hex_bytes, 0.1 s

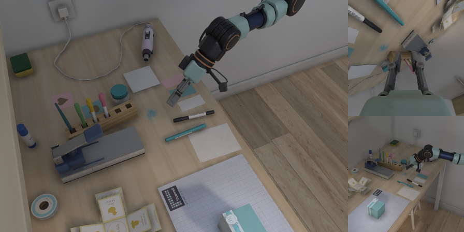R -5 686 601, -58 73 -36, -16 -53 -83, 25. Base. Camera 816, 0 79 62, 100 0 0

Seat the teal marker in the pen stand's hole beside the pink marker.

89E7F97D98367D9620BDC800800800
